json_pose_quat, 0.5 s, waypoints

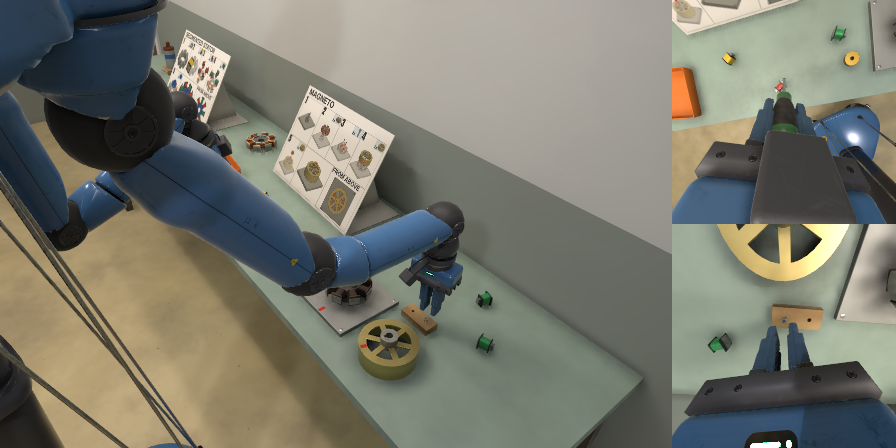R 592 -341 63, 0 -1 -100, -1 100 -1, 16. L 506 181 216, 42 -6 -91, -58 -79 -21, 30. Base. Camera -134 -668 836, 63 51 -59, 64 -77 1
{"right": {"position": [0.592, -0.341, 0.063], "rotation": [0.001, -0.004, 1.000, -0.003], "gripper": 0.016}, "left": {"position": [0.506, 0.181, 0.216], "rotation": [0.041, -0.921, 0.325, -0.212], "gripper": 0.030}, "base": [0.000, 0.000, 0.000]}

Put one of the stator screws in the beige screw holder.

{"right": {"position": [0.587, -0.353, 0.083], "rotation": [-0.001, 0.493, 0.870, -0.002]}, "left": {"position": [0.554, 0.087, 0.205], "rotation": [0.060, -0.728, 0.669, -0.140], "gripper": 0.000}}
